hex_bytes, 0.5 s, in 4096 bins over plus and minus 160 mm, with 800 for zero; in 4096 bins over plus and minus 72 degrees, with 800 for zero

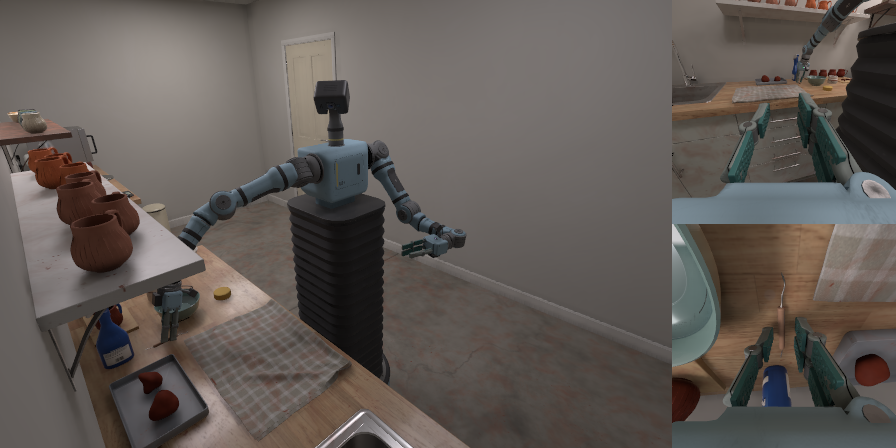R -567 738 913, -16 95 -27, 67 -9 -73, 27. L 249 617 1178, -89 0 -45, -45 0 89, 36. Camera 1678, -2 39 92, 100 4 0

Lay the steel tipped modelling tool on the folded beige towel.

8217FD86A800800800C5E800800800800800800B38
